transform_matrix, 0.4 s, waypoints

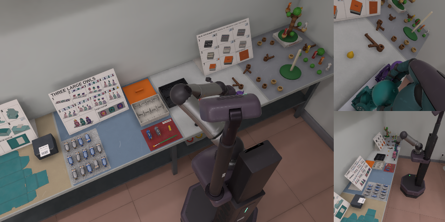R 452 -237 146, 5 0 -100, 27 -96 1, 45, tips 15 15 124, 23 75 125, 6 76 125, -10 43 56, -22 42 51. Base. Camera -401 495 1526, 54 -21 -81, -43 -90 -5
matrix: 0.961 0.273 0.047 0.452 0.274 -0.962 -0.002 -0.237 0.045 0.015 -0.999 0.146; gripper: 0.045; thumb: 0.015 0.015 0.124; index: 0.023 0.075 0.125; middle: 0.006 0.076 0.125; ring: -0.010 0.043 0.056; little: -0.022 0.042 0.051
base: 0.000 0.000 0.000

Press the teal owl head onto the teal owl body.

matrix: 0.967 0.250 0.046 0.452 0.250 -0.968 -0.003 -0.242 0.044 0.015 -0.999 0.131; gripper: 0.031; thumb: 0.018 0.045 0.117; index: 0.021 0.059 0.122; middle: 0.005 0.062 0.121; ring: -0.011 0.042 0.056; little: -0.021 0.042 0.051
